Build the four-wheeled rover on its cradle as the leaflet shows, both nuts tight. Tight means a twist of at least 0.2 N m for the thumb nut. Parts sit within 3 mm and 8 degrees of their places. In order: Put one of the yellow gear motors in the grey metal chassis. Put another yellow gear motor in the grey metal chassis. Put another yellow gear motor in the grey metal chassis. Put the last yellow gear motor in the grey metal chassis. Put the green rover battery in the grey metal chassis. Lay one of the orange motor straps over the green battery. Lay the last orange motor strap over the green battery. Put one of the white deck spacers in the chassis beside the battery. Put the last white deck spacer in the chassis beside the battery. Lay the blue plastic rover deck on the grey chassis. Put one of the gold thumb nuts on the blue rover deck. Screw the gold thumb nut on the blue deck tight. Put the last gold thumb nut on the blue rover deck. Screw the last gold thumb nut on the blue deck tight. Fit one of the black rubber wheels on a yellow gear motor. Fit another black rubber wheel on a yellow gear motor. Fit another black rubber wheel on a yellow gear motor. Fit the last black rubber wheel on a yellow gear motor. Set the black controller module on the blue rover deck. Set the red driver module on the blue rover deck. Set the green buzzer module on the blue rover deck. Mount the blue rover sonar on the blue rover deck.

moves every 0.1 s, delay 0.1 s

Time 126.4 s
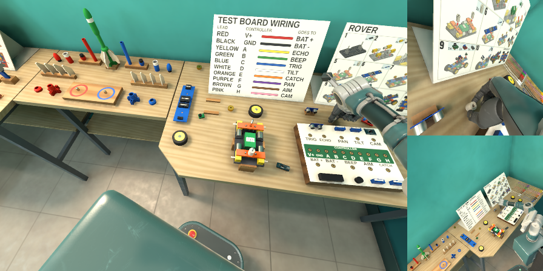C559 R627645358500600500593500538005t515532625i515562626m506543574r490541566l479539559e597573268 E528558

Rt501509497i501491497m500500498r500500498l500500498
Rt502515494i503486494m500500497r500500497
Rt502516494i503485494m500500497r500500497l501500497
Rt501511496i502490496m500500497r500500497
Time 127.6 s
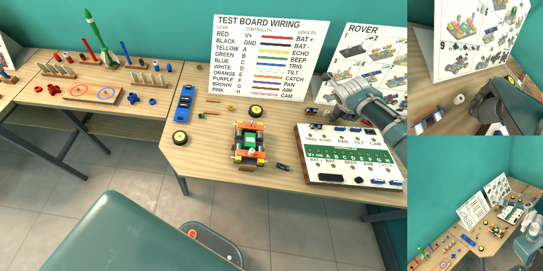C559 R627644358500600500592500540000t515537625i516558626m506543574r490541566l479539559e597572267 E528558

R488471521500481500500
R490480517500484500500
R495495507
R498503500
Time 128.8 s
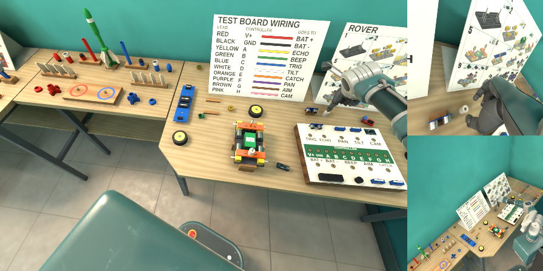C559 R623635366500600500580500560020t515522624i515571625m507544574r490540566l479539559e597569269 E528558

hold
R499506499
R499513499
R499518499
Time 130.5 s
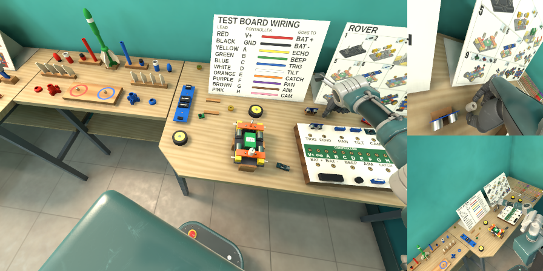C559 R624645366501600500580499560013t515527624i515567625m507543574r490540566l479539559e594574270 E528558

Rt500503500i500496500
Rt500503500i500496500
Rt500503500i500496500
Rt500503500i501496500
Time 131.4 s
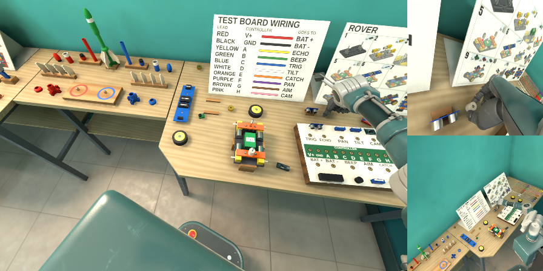C559 R624645366501600500580499560005t515532624i516560625m507544574r490540565l479539559e594574270 E528558

Ri502485495m500500497r500500497
Rm500500497r500500497l501501498
Rm500500497r500500497l500500498
Rt502515495m500500497r500500497l500500498
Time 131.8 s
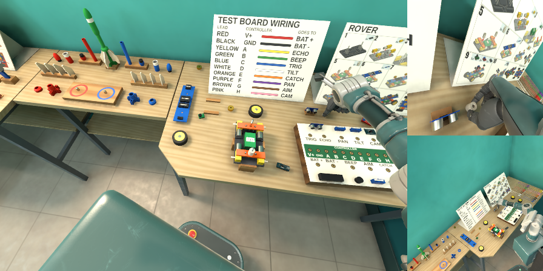C559 R624645366501600500580499560004t515533624i516559625m507544569r490540562l479540556e594574270 E528558

R499498499
R499491499m500500497r500501497l500501498
R495482498e505488499
R478472493500498500500m500500497l500501498
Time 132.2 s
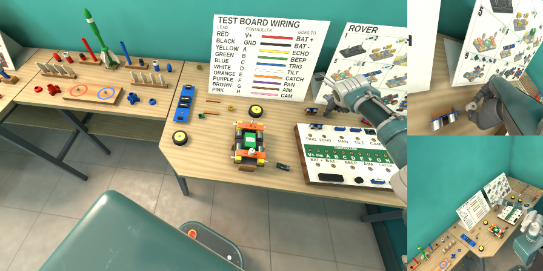C559 R624644366501600500580499560004t515533624i516559625m507544566r490540558l479540553e594574270 E528558

R460466488500497500500
R448467484500496500500m500501498r500501499l500501499
R443470482500495500500
R440473481500494501500e509486490
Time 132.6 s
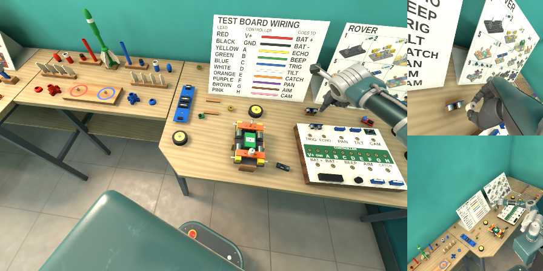C559 R610632362501600501578499563004t516533624i516559625m507544563r490541557l478541551e601566264 E528558

R439475481500494501500r499501499e505488495
R438477481500494501500e501491500
R438478482500494500500e498492504
R438480482500494500500e494491510
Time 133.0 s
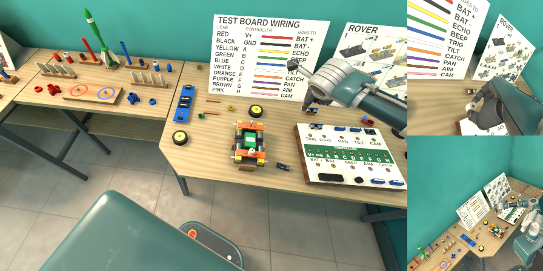C559 R585621353500600502572498570004t516533624i516559625m507545563r490543556l478542551e604561261 E528558

R437481481500494501500e492492512
R436483481500494501500e488492517
R437485481500495500500
R443495483500495500500
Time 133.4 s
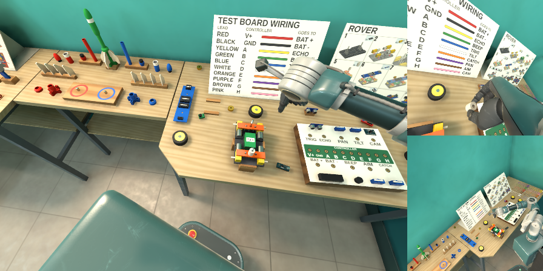C559 R559612346500600504566497575004t516533624i516559625m507545563r490543556l478542551e601556266 E528558

R452503487500496501500
R470510492
R488510497
hold
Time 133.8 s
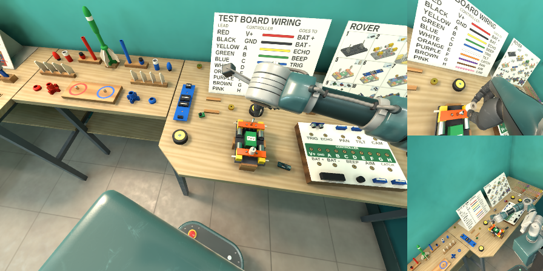C559 R540612340499600504561497579004t516533624i516559625m507545563r490543556l478542551e595557273 E528558

R499502499
hold
hold
hold
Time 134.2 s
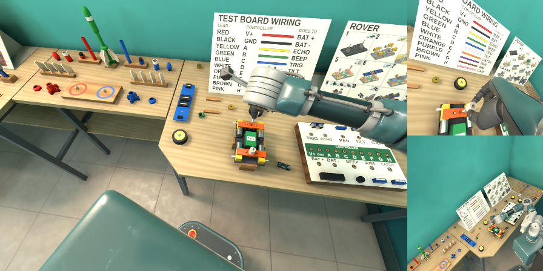C559 R539614339499600503562498579004t516533624i516559625m507545563r490543556l478542551e594558273 E528558

R499501500
R498502499500500499500
R498503499
R498504499
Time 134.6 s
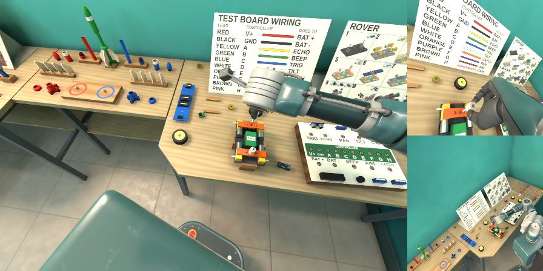C559 R539614339500600503562498579004t516533624i516559625m507545563r490543556l478542551e594558273 E528558

R498505499
R498505499
R499505499
R499505500
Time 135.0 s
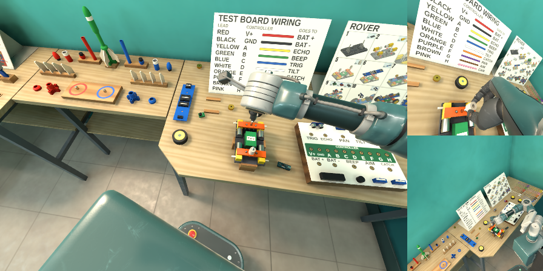C559 R539616339500600503561498579004t516533624i516559625m507545563r490543556l478542551e594559274 E528558

R499505500
R498506500
R499506499
R499505499
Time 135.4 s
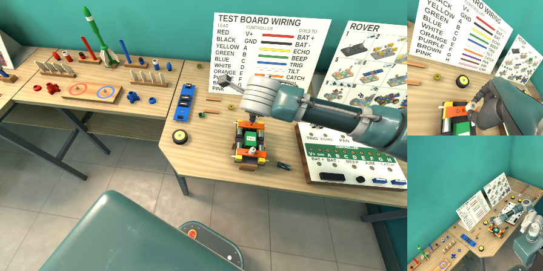C559 R539619339500600503562498579004t516533624i516559625m507545563r490543556l478542551e594561274 E528558

R499505499
R498506500
R498506500
R499505500
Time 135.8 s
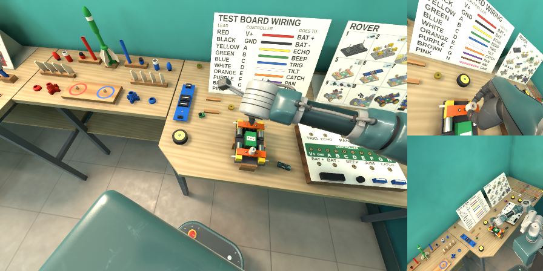C559 R539621339500600503562498579004t516533624i516559625m507545563r490543556l478542551e594562274 E528558

R499505499
R499505499
R499505500
R499505500
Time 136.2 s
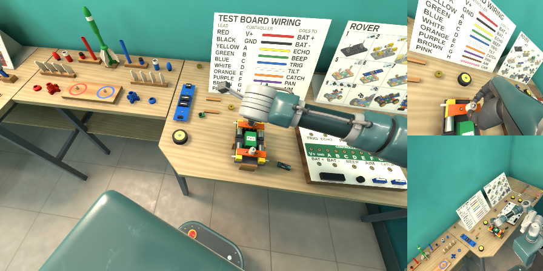C559 R539624339500600503561498579004t516533624i516559625m507545563r490543556l478542551e594564273 E528558

R498505500
R499505500
R499504499
hold
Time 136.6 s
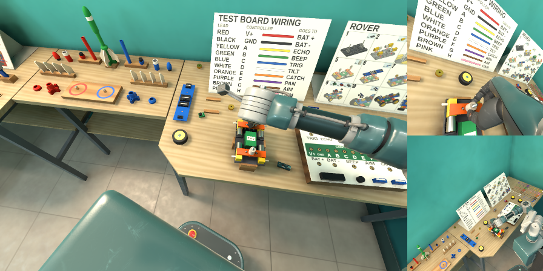C559 R539626339500600503561498579004t516533624i516559625m507545563r490543556l478542551e593565274 E528558

hold
Rt500508497i501492497
Rt500501500i500499500
Rt500499500i500501500
R499500500t500499500i500501500
Rt500498500i500502500
Rt500498500i499502500
Rt500492500i499509500m500500502r500498502l500499501
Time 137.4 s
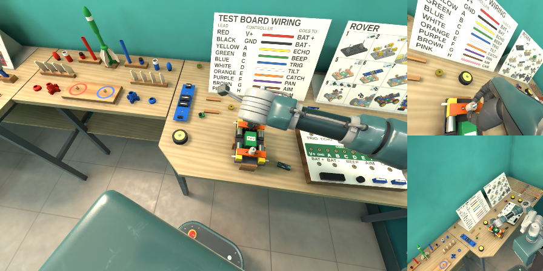C559 R539626339500600503562498579008t515530624i516562625m507545563r490543556l478542551e593565273 E528558

Rt500487500i500514500m500499507r500498506l500500503
Rt500483500i500517500m500499505r500500505l500499504
Rt500482500i500518500m499500506r500500503l501498506
Rt500486500i500515500m499500505r500500502
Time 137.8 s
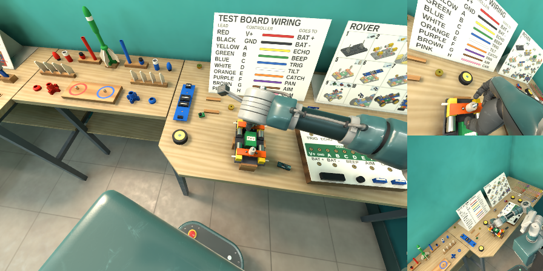C559 R539626339500600503562498579032t515515624i515578625m507544568r490541561l478541555e593566273 E528558

Ri500509500m500500505r500500502
Rr500500502l500500502
Rr500500502
Rr500500502l501500501
Rr500500502
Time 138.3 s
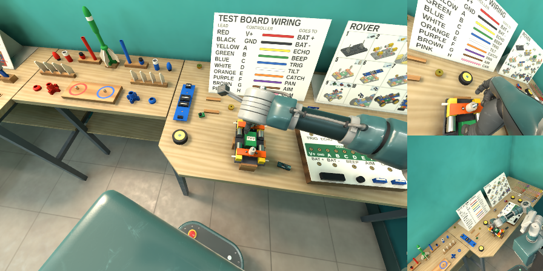C559 R539626339500600503561498579049t515503624i515590626m507544574r490541564l478539559e593566273 E528558

R499497499e500494501
R499491499r500499501e499491502
R494481506499495498500
R487470520497484496500
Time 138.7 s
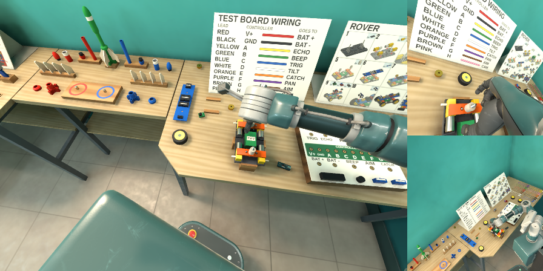C559 R539624339500600503561497579049t515503624i515590626m507544574r490540566l479539560e593563274 E528558

R478470533496474494500
R470480541496468492500
R465491541496464491500e474487522
R462497537498463491500e474492520
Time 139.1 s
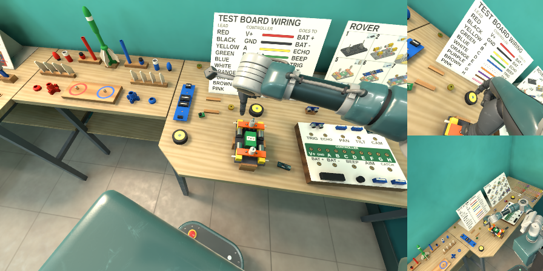C559 R529614354510600499525499597049t515503624i515590626m507544574r490540566l479539560e587556280 E528558

R462501532500463490500e474498518
R461505527501463490500e474501516
R459507523503463491500e476502514
R458509518504463492500e476503513
